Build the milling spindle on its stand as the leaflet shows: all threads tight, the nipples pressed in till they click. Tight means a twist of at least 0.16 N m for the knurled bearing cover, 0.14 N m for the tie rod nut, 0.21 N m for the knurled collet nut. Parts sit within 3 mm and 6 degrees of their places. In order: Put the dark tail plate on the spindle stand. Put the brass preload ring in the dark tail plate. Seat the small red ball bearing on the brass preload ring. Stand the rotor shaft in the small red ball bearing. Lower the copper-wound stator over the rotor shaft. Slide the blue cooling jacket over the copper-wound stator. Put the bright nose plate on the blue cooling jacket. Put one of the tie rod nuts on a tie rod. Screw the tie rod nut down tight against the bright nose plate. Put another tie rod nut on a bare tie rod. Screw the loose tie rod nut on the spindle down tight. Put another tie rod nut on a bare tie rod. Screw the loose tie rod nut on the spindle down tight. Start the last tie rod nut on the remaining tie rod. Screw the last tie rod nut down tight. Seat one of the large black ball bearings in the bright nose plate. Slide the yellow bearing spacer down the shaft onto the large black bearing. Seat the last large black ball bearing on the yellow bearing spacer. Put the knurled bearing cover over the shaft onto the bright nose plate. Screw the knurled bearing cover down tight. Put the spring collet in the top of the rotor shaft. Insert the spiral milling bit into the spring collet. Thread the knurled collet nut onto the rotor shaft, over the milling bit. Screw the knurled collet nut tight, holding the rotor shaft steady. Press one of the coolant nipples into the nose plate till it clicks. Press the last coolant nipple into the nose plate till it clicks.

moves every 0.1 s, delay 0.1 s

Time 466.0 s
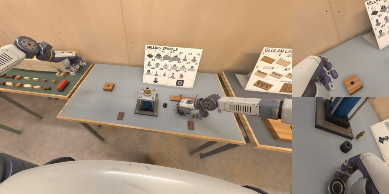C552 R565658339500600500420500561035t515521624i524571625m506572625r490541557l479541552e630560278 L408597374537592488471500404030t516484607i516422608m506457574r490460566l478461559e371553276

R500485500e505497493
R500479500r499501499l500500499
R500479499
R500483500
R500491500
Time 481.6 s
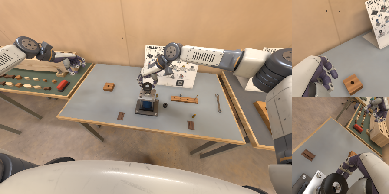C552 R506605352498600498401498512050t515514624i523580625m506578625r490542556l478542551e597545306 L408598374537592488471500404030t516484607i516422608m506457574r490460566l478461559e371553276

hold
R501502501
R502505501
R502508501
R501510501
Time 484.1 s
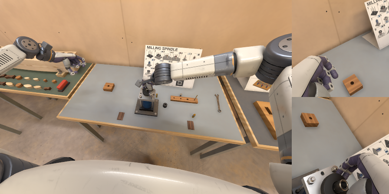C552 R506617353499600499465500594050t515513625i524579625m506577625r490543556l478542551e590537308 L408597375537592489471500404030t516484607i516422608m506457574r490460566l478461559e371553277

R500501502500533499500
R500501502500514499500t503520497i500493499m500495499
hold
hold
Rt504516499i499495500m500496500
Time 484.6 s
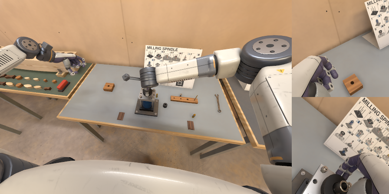C552 R506617353500600500513500599050t513511625i524577625m506577625r490543556l478542551e580540312 L408598375537592489471500404030t516484607i516422608m506457574r490460566l478461559e371553277

Rt501505500i499498500m500499500
Rt499499500i500501500m500501500
R500501501t499497500i500503500m500503500
Rt500497500i500505500m500505500
hold
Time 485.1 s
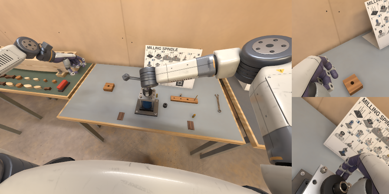C552 R506617353500600500514500599055t513508625i524579625m507578625r490543556l478542551e580540312 L408598374537592488471500404030t516484607i516422608m506457574r490460566l478461559e371553276

Rt500499500i500502500
Rt500501500i500502500m500502500r500500501l500500501
R498500499t501502500m500502500r500500503l501498503
R490499496m500502500r500499504l501497504
R486498493t502502500r500498507l501497504
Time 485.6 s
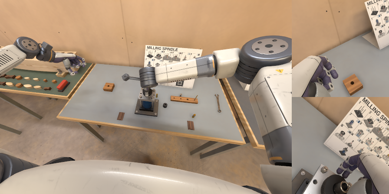C552 R506617353500600500514500599060t513507625i524583625m507583625r490542558l478540553e580540312 L408598374537592488471500404030t516484607i516422608m506457574r490460566l478461559e371553276

R504499492r500499504l500499505
R525500495m500499500r500501503l500501503e524493493
R527500508r500500502l500501502
R512500520
R487500520
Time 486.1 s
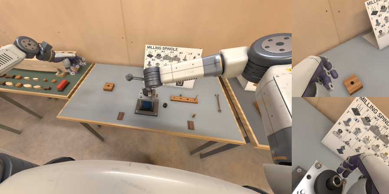C552 R511616353500600500514500599060t515509625i524584625m507584625r490541564l478539558e583538311 L408597375537592489471500404030t516484607i516422608m506457574r490460566l478461559e370553277

R469501510r500499501
R471500494t506508500e478500505
R487500483t507513501e493495501
R513500482
R531500490t500501500r500500501l501500501
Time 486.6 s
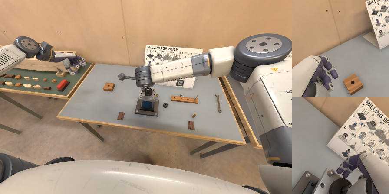C552 R503616351500600500513500599059t516510624i524584625m507584625r490540565l478539559e577539312 L408598374538592488471500404030t516484607i516422608m506457574r490460566l478461559e372553276

R528500506
R511501520t499498500
R485501521e485501504
R468500510e472501507
R471500494t506508501e478499505
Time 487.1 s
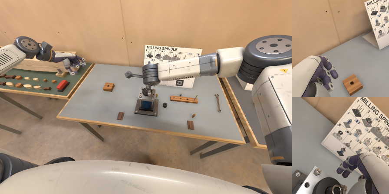C552 R507616356500600499513501599069t508500623i524584625m507584625r490540566l479539560e581539311 L408597375537592489471500404030t516484607i516422608m506457574r490460566l478461559e370553277

R488500483t508513501
R513501482
R531499490t501501500
R527500507t499498500
R510501520e504501499
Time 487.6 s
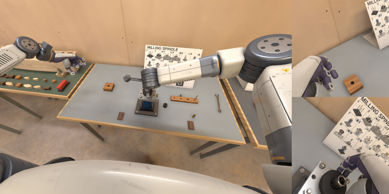C552 R510616351500600500514500599058t516511624i524585625m507584625r490540566l479539560e582539311 L408598374537592488471500404030t516484607i516422608m506457574r490460566l478461559e371553276

R485501521e485500504
R469500511
R472500494t506509501
R488500483t507513501
R513500481t504510500
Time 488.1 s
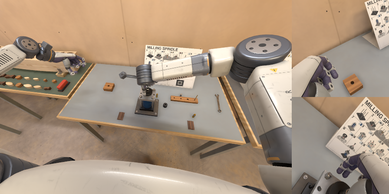C552 R503617354500600500513500599062t514507624i524584625m507584625r490540566l479539560e577540312 L408598374537592488471500404030t516484607i516422608m506457574r490460566l478461559e371553276

R531499491t501502500e527495493
R527500507t499498500e521496494
R510501520e504501499
R486501520e486502504
R468500510
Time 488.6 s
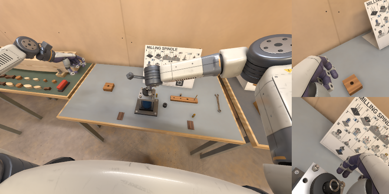C552 R510617356500600500514500599064t513504624i524584625m507584625r490540566l479539560e583539311 L408597375537592489471500404030t516484607i516422608m506457574r490460566l478461559e370553277

R471500494t506508501
R488500483t507513501
R513500482t504509500
R531499490t500501500e527495493
R528500507e521495494
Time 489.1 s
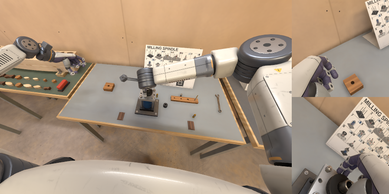C552 R506617351500600500514500599058t517512624i524585625m507586625r490540566l479539560e579540312 L408598374538592488471500404030t516484607i516422608m506457574r490460566l478461559e371553276

R510501520
R485501520
R468500510t500501500
R471500494t506508501
R488500483t508512501e493496501
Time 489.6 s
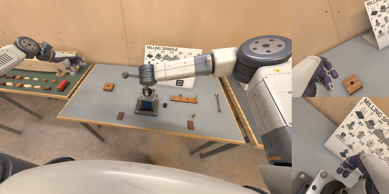C552 R504617356500600500513500599068t511501624i524584625m507584625r490540566l479539560e578540312 L408597375537592489471500404030t516484607i516422608m506457574r490460566l478461559e371553277

R513501482t505510500e514493496
R530499489t501502500e526494493
R525500494t499499500
Rt498497500
R500501499
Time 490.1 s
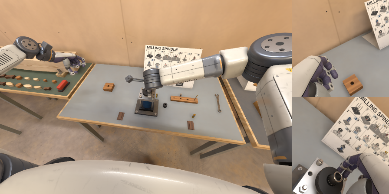C552 R510617350500600500514500599059t516511624i524586625m507584625r490540566l479539560e583538311 L408597375537592489471500404030t516484607i516422608m506457574r490460566l478461559e370553277

hold
R500500502i500497500
R502500512
R500500522i500497500
R485500520i500500501
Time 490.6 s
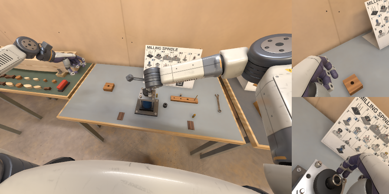C552 R511617353500600500514500599059t515509624i524583625m507584625r490540566l479539560e584539311 L408598374537592488471500404030t516484607i516422608m506457574r490460566l478461559e371553277

R470500510i500501500e472503507
R472500494t506509501e477499505
R488500484t507512501
R513500482t503508500
R532500490t500501500
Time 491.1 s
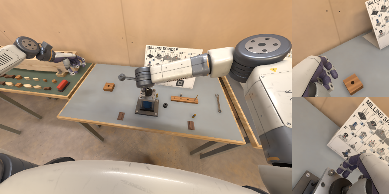C552 R503617351500600500513500599059t516510624i524584625m507585625r490540566l479539560e577540312 L408598374538592488471500404030t516484607i516422608m506457574r490460566l478461559e372553276

R528500507t499498500
R511501520e506499498
R485500520e484499504
R467500510
R470500494t506508501
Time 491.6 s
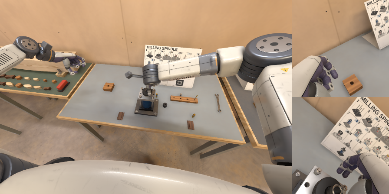C552 R507617356500600499513501599069t508500623i524584625m507584625r490540566l479539560e581539311 L408597375537592489471500404030t516484607i516422608m506457574r490460566l478461559e370553277

R488500483t507513501
R514500482t503508500
R531499490t500501500e527495493
R527500507e522495494
R510501520t499498500e504501499
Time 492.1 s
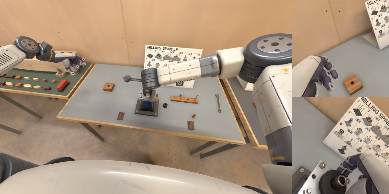C552 R510617351500600500514500599058t516511624i524585625m507584625r490540566l479539560e582539311 L408598374537592488471500404030t516484607i516422608m506457574r490460566l478461559e371553276

R485501521e486503504
R470500511e473504507
R481500497t506508501e484502504
R501500490t509513501e504498499
R510501491t505512500e508498498
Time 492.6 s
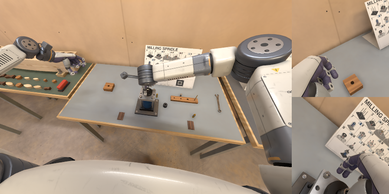C552 R505617355500600500513500599065t514504624i524584625m507584625r490540566l479539560e578540312 L408598374538592489471500404030t516484607i516422608m506457574r490460566l478461559e372553277

Rt502509500
R502500499
Rt498506500
R498500500t497505500
R491500498
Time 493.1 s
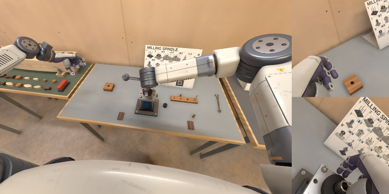C552 R506617353500600500514500599059t518510624i524584625m507584625r490540566l479539560e580539312 L408598374537592488471500404030t516484607i516422608m506457574r490460566l478461559e371553277

R487499494t497504500
R504500492
R524500495t499497500
R526500508t500496500e521496494
R512500520t500496500e506498498
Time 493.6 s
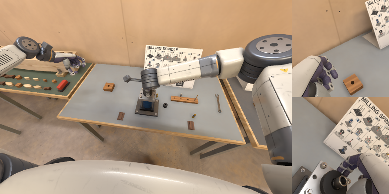C552 R510617351500600500514500599057t515513624i524586625m507585625r490540566l479539560e582539311 L408598374538592488471500404030t516484607i516422608m506457574r490460566l478461559e371553276

R487500520e485501504
R468500511
R470500494t506507501
R487500483t509512501
R513501482t505509500
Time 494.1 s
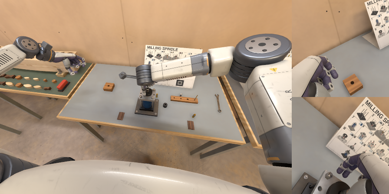C552 R502617354500600500513500599062t514507624i524584625m507584625r490540566l479539560e577540312 L408598374537592488471500404030t516484607i516422608m506457574r490460566l478461559e371553276

R531499490t501502500e527494493
R528499506t499499500e521495494
R510500520t498498500e505501499
R485500521e484505505
R468501511t500501500e472504507
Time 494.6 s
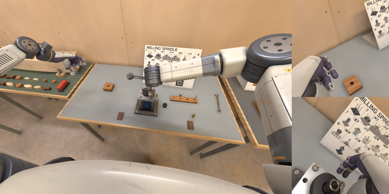C552 R510617356500600500514500599064t513505624i524584625m507584625r490540566l479539560e583539311 L408598375537592489471500404030t516484607i516422608m506457574r490460566l478461559e370553277

R471500494t506508501e477501505
R488500483t508513501e493498501
R513500482e516495496
R531500490t500501500e528496493
R528500507e524498494
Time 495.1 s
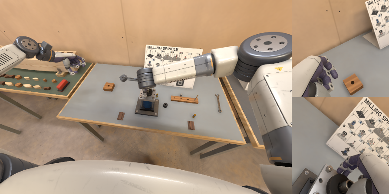C552 R506617351500600500514500599059t516512624i524585625m507586625r490540566l479539560e578538312 L408598374538592488471500404030t516484607i516422608m506457574r490460566l478461559e371553276

R511501520t499498500e505501499
R485500520e483504505
R468500510e472503507
R470500494t506508501
R488500483t507513501
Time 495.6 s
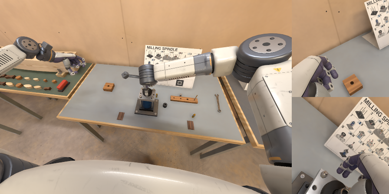C552 R503617356500600500513500599068t512501624i524584625m507584625r490540566l479539560e578539312 L408598375537592489471500404030t516484607i516422608m506457574r490460566l478461559e371553277

R513501482t503509500
R531500490t500501500
R528500507t499498500e522497494
R511500520e506498498
R485500520e483503505
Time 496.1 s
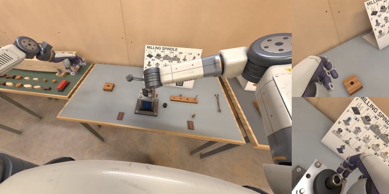C552 R511617353500600500514500599059t515510624i524584625m507584625r490540566l479539560e583538311 L408597375537592489471500404030t516484607i516422608m506457574r490460566l478461559e370553277

R468500510e472503507
R470500494t506508501
R487500483t508513501
R513500482t504509500
R531500490t500501500
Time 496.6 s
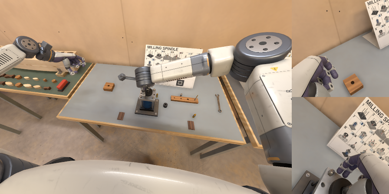C552 R503617351500600500513500599059t516510625i524584625m507585625r490540566l479539560e576539312 L408598374538592488471500404030t516484607i516422608m506457574r490460566l478461559e371553276

R528500507t499498500e523497494
R510500520e504499499
R485500520e483503505
R468501510e473504507
R471500494t506508501e478502505
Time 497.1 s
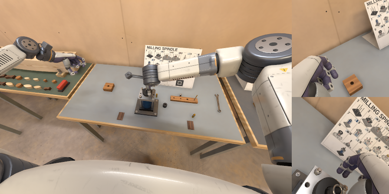C552 R507617356500600499513501599069t509500623i524584625m507584625r490540566l479539560e581539311 L408598375537592489471500404030t516484607i516422608m506457574r490460566l478461559e370553277

R488500483t507513501e493498501
R513501482e513496497
R531500490t500501500e528495493
R528500507e523498494
R511500520t499498500e507501498
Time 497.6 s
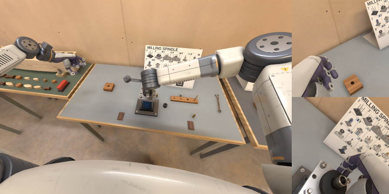C552 R510617351500600500514500599059t516511625i524585625m507584625r490540566l479539560e581538311 L408598374537592488471500404030t516484607i516422608m506457574r490460566l478461559e371553276

R485500521e486503504
R468500513e470505508
R472500506
R488500505t508514501
Rt504514500
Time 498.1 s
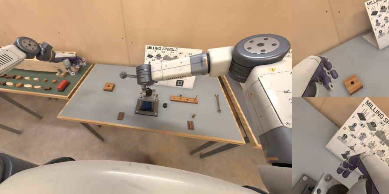C552 R503618357500600500513500599068t515501624i524584625m507584625r490540566l479539560e576540313 L408598375537592489471500404030t516484607i516422608m506457574r490460566l478461559e371553277

R502500502t502514500
Rt499513500
R503500500t497513500
R510500493t496513499
R516500488t495512499
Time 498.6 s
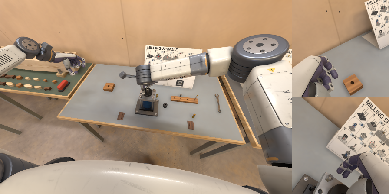C552 R503617356500600500514500599061t520508624i524584625m507584625r490540566l479539560e576540313 L408598375537592489471500404030t516484607i516422608m506457574r490460566l478461559e371553277

R514500491t493510499
R507500497t492509499
Rt494508499
Rt496507500
Rt497506500
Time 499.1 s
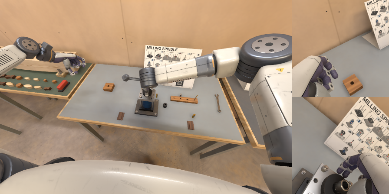C552 R506618353500600500514500599057t514512624i524584625m507584625r490540566l479539560e579539312 L408598375537592489471500404030t516484607i516422608m506457574r490460566l478461559e371553277

R499500501
R491500498t500505500
R488501495
R506501493t502503500e506497498
R525500496t502500500e524493493
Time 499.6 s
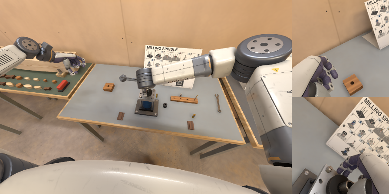C552 R503618351500600500514500599054t512516624i524584625m506586625r490540566l479539560e577539312 L408598374537592488471500404030t516484607i516422608m506457574r490460566l478461559e371553276

R525500509t502495500
R510500520t502494500
R484500519t502495500
R468500510t503500500
R471500493e478500505
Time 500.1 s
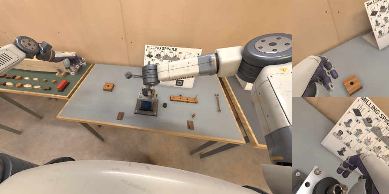C552 R507617356500600499513501599068t508501623i524584625m507584625r490540566l479539560e580539312 L408597375537592489471500404030t516484607i516422608m506457574r490460566l478461559e370553277

R490500483t508511501e493496501
R515500482e515494496
R532500491t500502500e527496493
R527500508t499499500e522497494
R508500521t498499500
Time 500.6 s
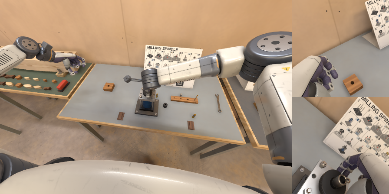C552 R510617351500600500514500599059t516510624i524585625m507584625r490540566l479539560e581538311 L408598374537592488471500404030t516484607i516422608m506457574r490460566l478461559e371553276

R482500520t499499500
R469500510
R482500496t507509501
R503500490t508513501
R510500491t504512500
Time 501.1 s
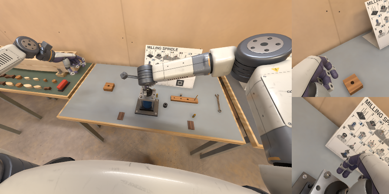C552 R505617355500600500513500599064t515505624i524584625m507584625r490540566l479539560e578539312 L408598374538592488471500404030t516484607i516422608m506457574r490460566l478461559e372553277

R506500496
R502500499t499507500
Rt497506500
Rt496503500i500495500m500495500
Rt497500500
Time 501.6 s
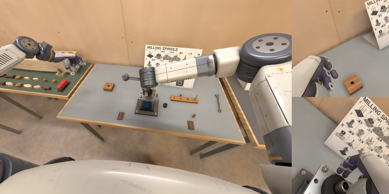C552 R506617353500600500514500599058t518511624i524584625m507584625r490540566l479539560e580539312 L408598374537592488471500404030t516484607i516422608m506457574r490460566l478461559e371553277

Ri500495500m500495500
Rt498500500i500495500m500495500
Ri500495500m500495500
Ri500495500m500495500
Rt499508500i500498500m500498500
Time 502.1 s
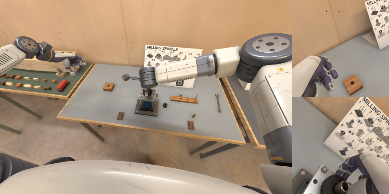C552 R506617353500600500514500599053t517508624i524576625m507576625r490540566l479539560e580539311 L408598374537592488471500404030t516484607i516422608m506457574r490460566l478461559e371553276

Rt499519498i499494499m500495498r500500497l500500498
Rt500528496i499490498m499490497
Rt500528496i499488498m499489497r500500497l501500497
Rt500529495i499486498m500486497r500500497
Rr500500497l501500498
Rr500500497l500500498
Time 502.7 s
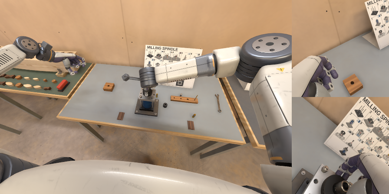C552 R506617353500600500514500599050t517511625i524576625m506576625r490540563l479539557e580539312 L408597374537592488471500404030t516484607i516422608m506457574r490460566l478461559e371553276

Rr500500497l500500498
hold
Rm499487496r500501497l500501498
hold
hold
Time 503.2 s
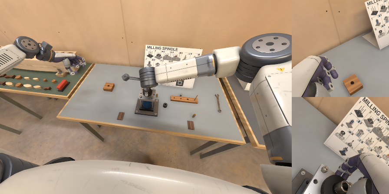C552 R506617353500600500514500599049t517511625i524576626m506576625r490540558l479540553e579539312 L408597374537592488471500404030t516484607i516422608m506457574r490460566l478461559e371553276

R501500501500504500500r499501499l500501498e495499501
R501500501500522500500e481501504
R501500501500540500500
R500500501500550500500t502529494i498487497r500502499
R500500500500546500500e468522505
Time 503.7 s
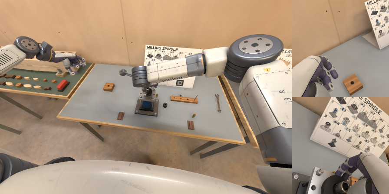C552 R506617353500600500550500587049t514511625i524575626m506576625r490541557l478541551e573540313 L408598374537592488471500404030t516484607i516422608m506457574r490460566l478461559e371553277

R501501500499528500500
R501500499499510500500t508529495l500501500
R501500499
hold
Rt506521498i498492499m499490498
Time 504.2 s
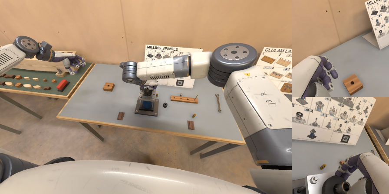C552 R506617353500600500576500565049t513511624i525574625m506576625r490543556l478542551e564546314 L408597374537592488471500404030t516484607i516422608m506457574r490460566l478461559e371553276

Rt501506500i499498500m500497500
R501500499500501500500t499499500i500501500m500501500
Rt499497500i500503500m500503500
R500501500t500496500i500506500m500506500l500499500
Rt501497500i499509500m500507500r500500503l501498503
Rt502499500i499506500m500505500r500499504l501497505
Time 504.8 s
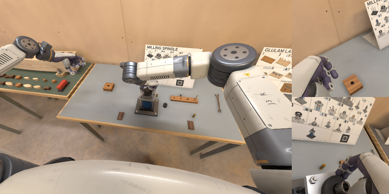C552 R506617353500600500577500564058t513507624i524580626m506581625r490543556l478542551e564546314 L408597374537592488471500404030t516484607i516422608m506457574r490460566l478461559e371553276

Rt502502500m500502500r500498507l501499504
Rt501503500l501498503
Rr500500503l500500504
Rr500500502
Rr500500502
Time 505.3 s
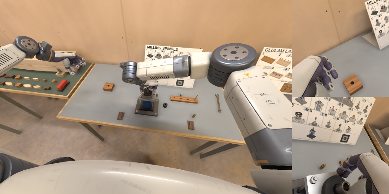C552 R506617353500600500577500564061t515508624i524584626m506584625r490541564l479539558e564546314 L408597374537592488471500404030t516484607i516422608m506457574r490460566l478461559e371553276

hold
Rr500499501l501500501
R500500500500495500500r500499501
R500500500500477500500
R500500500500460500500
R501500500500451500500
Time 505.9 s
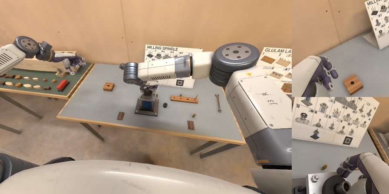C552 R506617353500600500567500574060t515508624i524584626m506584625r490540566l479539560e567545314 L408597374537592488471500404030t516484607i516422608m506457574r490460566l478461559e371553276

R502500500500449501500t500501500e544489491
R501500500500449501500
R500499500500449501500t500502500
R500500500500450500500e534496488
R501499500500454501500t500501500
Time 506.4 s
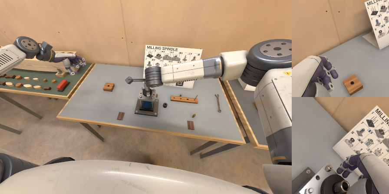C552 R506617353500600500483501599060t515509624i524584626m506584625r490540566l479539560e587542310 L408598374537592488471500404030t516484607i516422608m506457574r490460566l478461559e371553276

R500499501501471501500
R500499501
hold
hold
Rt500505500i500495500m500495500
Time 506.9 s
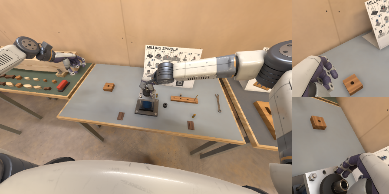C552 R506617353500600501444500583060t515509624i524584626m506584625r490540566l479539560e594540307 L408598374537592488471500404030t516484607i516422608m506457574r490460566l478461559e371553276

hold
Rt499500500i500495500m500495500
Rt500499500i500495500m500495500
Ri500499500m500495500
Rm500495500
